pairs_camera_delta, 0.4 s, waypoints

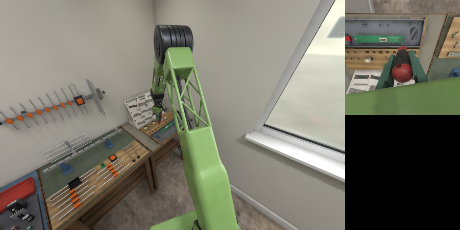R -115 37 1001, 0 83 56, -43 51 -75, 32. Base. Camera 760, 0 -83 -56

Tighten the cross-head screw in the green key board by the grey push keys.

position x=-1 y=-2 z=-2 rotation rx=+0.0 ry=-1.1 rz=-1.1 grip=-32 | base forward=+0 left=+0 turn_left=+0.0
